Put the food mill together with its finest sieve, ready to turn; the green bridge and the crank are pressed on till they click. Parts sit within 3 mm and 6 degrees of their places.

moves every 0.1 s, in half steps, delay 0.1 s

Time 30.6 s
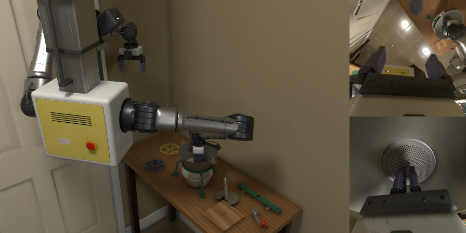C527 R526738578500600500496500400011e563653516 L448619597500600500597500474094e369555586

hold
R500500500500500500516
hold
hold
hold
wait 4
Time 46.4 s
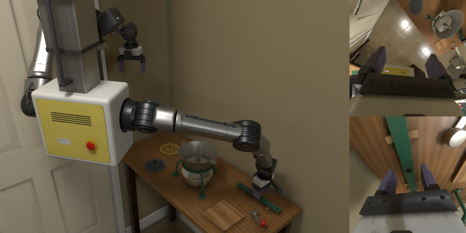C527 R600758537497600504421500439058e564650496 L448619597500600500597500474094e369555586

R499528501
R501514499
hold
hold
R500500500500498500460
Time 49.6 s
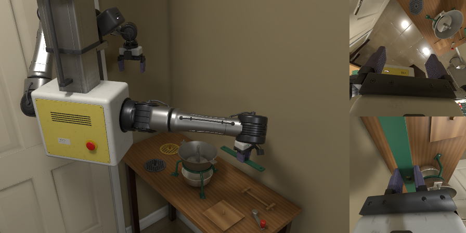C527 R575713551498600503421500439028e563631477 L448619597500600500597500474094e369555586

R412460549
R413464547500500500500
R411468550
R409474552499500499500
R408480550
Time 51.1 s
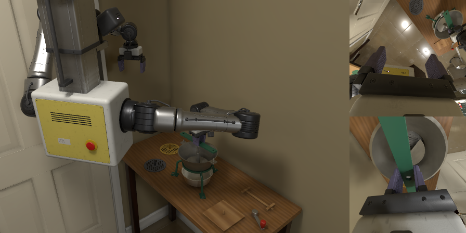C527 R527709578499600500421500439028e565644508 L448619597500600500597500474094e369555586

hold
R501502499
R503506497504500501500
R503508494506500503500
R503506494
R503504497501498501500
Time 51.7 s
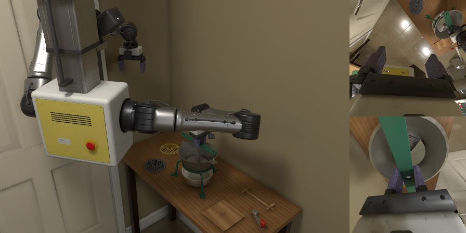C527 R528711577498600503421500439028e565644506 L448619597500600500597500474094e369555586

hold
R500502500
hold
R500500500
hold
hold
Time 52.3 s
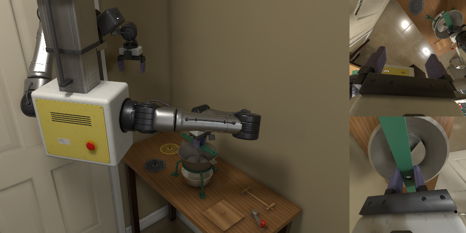C527 R528711577498600503421500438028e565644506 L448619597500600500597500474094e369555586

R500506500501502501500
R500514500
R501520499
R500520500
R500520500
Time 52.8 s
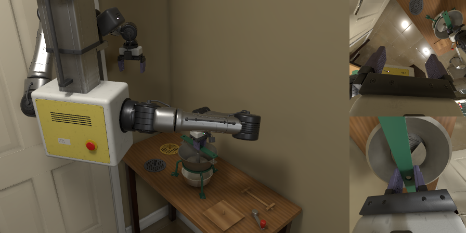C527 R528715577497600504421500439028e565644506 L448619597500600500597500474094e369555586

R500518500
R500516500
R501516501
R501516501
R501514501
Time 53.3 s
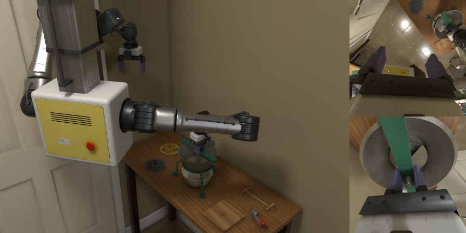C527 R528720577497600504421500438028e565646507 L448619597500600500597500474094e369555586

R501512501
R501512501
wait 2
R503506503
R503500503
R503498503
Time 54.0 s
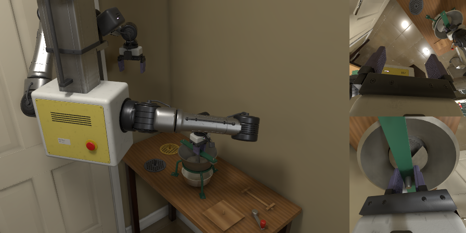C527 R528721576497600504421500438028e565647507 L448620597500600500597500474094e369555586

R503496503
hold
hold
R503496503501500499514
hold
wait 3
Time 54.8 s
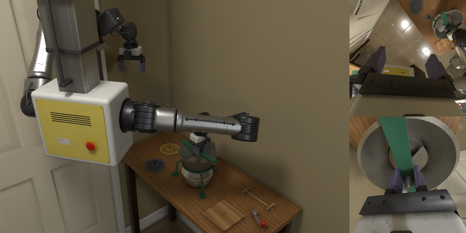C527 R528721577497600504421500438032e565647507 L448619597500600500597500474094e369555586

hold
hold
hold
R501484499500500500516
R501466496
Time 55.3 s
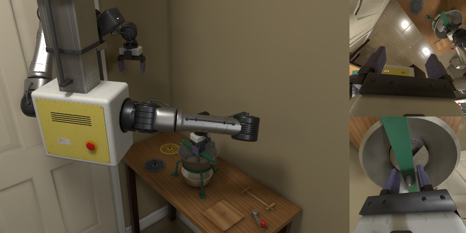C527 R528720577497600504421500438042e565647507 L448619597500600500597500474094e369555586

R510448490500496500500
R518438481500492500500
R532444467499486499500
R546462452499478499500
R558486439499472499500
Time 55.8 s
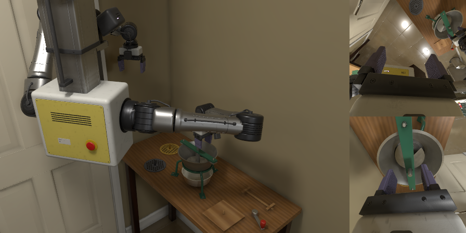C527 R533706571498600504427501432058e566641498 L448619597500600500597500474094e369555586

R568508429499470499500
R570524426499468499500
R569536428499466499500
R568544432499466499500
R566548433499466499500
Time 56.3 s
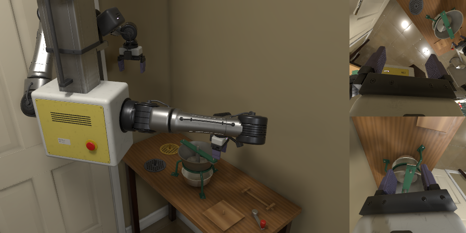C527 R551711552498600502450501413058e563632478 L448619597500600500597500474094e369555586

R563552433499466499500e491488466
R563556433500466497500e491494472
R564558436500466497500
R562560438499468499500
R561562439499468499500
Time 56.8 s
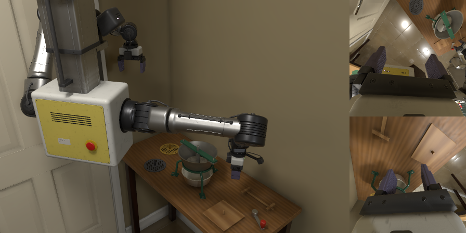C527 R569726534498600501480500402058e560629471 L448619597500600500597500474094e369555586

R557564441500466497500
R555566442500466497500
R552566445499470499500
R546564452499478499500
R537556464501486499500
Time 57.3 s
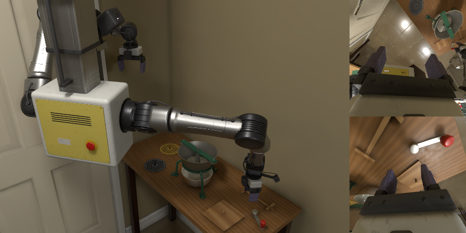C527 R584744518499600500509500400058e562632474 L448619597500600500597500474094e369555586

R523546475
R511534488
R503520497
R500508500
R500502500
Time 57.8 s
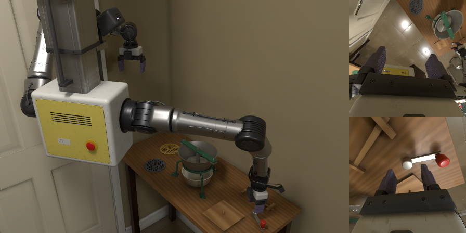C527 R588754513500600500514500401058e563637480 L448619597500600500597500474094e369555586

hold
hold
R500512500
R499526501
R499538501497500500500
R499542501497500500482
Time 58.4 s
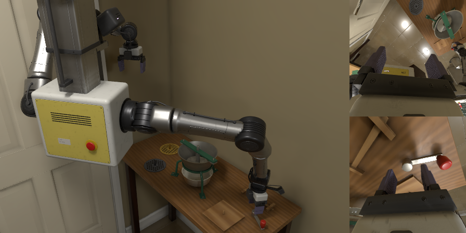C527 R588757513500600500514500401058e563639482 L448619597500600500597500474094e369555586

R500536500
R500524500
R501512501
hold
hold
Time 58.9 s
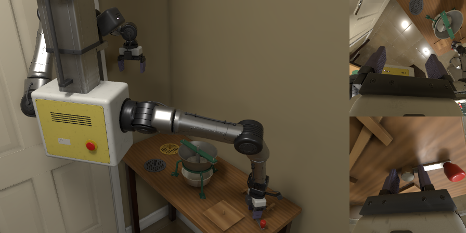C527 R588765514500600499514499401041e564645487 L448619597500600500597500474094e369555586

R499500499500500500460
hold
hold
hold
hold
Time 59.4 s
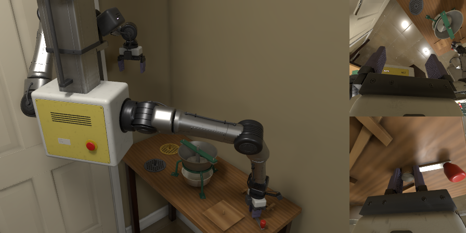C527 R588765514500600499514499401028e564645487 L448619597500600500597500474094e369555586

hold
R500482500
R500462500
R503436500
R501420501
R501426499
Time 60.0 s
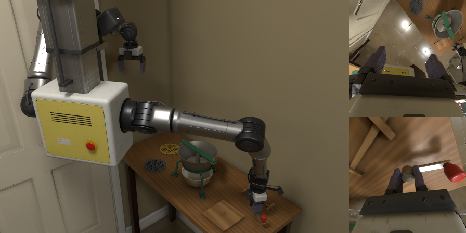C527 R588755514500600499514499401028e564640482 L448619597500600500597500474094e369555586

R500446500
R499472501
R499490501
hold
hold
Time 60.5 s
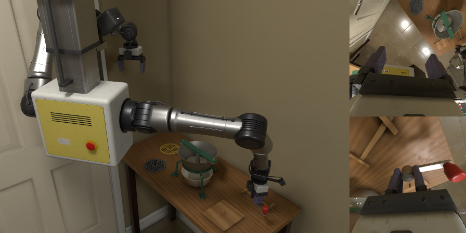C527 R588745514500600499514499401028e562632475 L448619597500600500597500474094e369555586

R497484503
R492466509e494486475
R481448520
R466436536
R452432551
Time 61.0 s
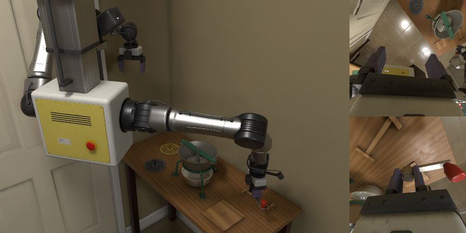C527 R585736517500600499513499401028e560629470 L448619597500600500597500474094e369555586

R443434559
R439438564
R437442567501498501500
R434446570
R432450571
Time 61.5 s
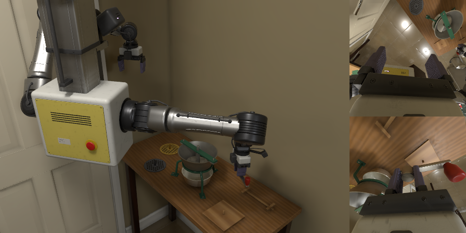C527 R569719534500600500514500401028e559626467 L448619597500600500597500474094e369555586

R431454572
R431456572
R431458572
R428460572
R427466574
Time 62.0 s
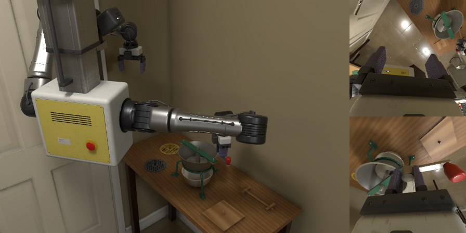C527 R550706554500600500514500401028e562631477 L448619597500600500597500474094e369555586

R427470577
R428478575
R432488571e506530589
R443504559
R457518545
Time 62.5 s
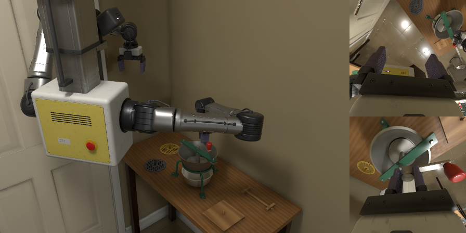C527 R531701574500600500514500401028e566640499 L448619597500600500597500474094e369555586

R475530523
R492534509
R499524501
hold
R500500500
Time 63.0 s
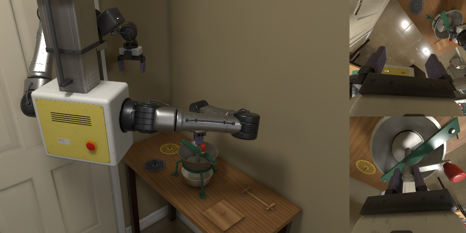C527 R526707579500600500514500401028e565645508 L448619597500600500597500474094e369555586

hold
hold
R500510500
R499518499501500499500
R499520499
R499520499
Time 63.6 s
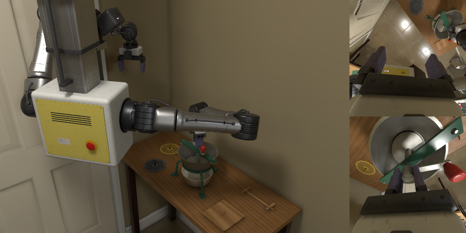C527 R526710578500600501514501401028e565645509 L448619597500600500597500474094e369555586

R500520500
R500518500
R500516500
R500514500
R501512501
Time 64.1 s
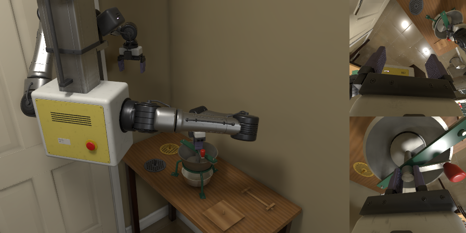C527 R526715578500600501514501401028e565647509 L448619597500600500597500474094e369555586

R501510501
R501510501
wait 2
R500504500
R500498500
R500494500
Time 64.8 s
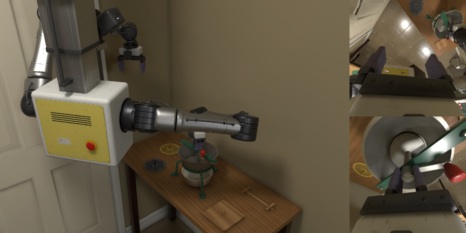C527 R526716578500600501514500401028e565648509 L448620597500600500597500474094e369555586

R501490501
R501488501
hold
hold
R501496501
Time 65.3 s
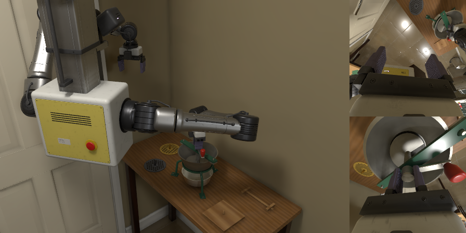C527 R526714578500600501514500401028e565647509 L448619597500600500597500474094e369555586

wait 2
R500502500
R500506500
R500508500
R501506501500500500517
hold
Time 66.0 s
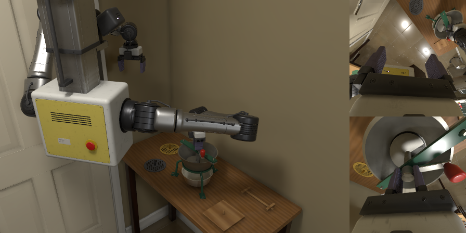C527 R526716578500600501514501401028e565648509 L448619597500600500597500474094e369555586

hold
hold
R500500500
hold
R499500499
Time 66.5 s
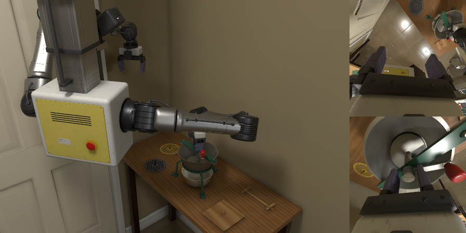C527 R526716579500600501514501401045e565648509 L448619597500600500597500474094e369555586

R500488500
R500472500
R499450499
R494436494
R483426489
